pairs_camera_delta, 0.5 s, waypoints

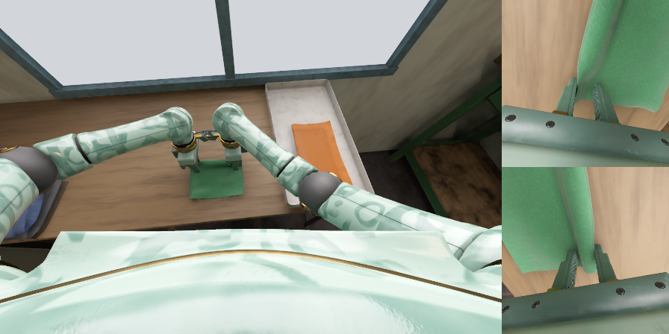R -55 -14 663, 1 53 85, -11 -84 53, 27. L -192 -5 660, 1 51 86, 10 85 -51, 26. Base. Head 0 64. Camera 1385, 0 -44 -90

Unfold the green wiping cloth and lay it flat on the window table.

R: position x=+1 y=+8 z=-2 rotation rx=-2.3 ry=+0.3 rz=-0.2 grip=-12 | L: position x=+1 y=+8 z=-2 rotation rx=-2.6 ry=-0.1 rz=-0.1 grip=-12 | base forward=+0 left=+0 turn_left=+0.0
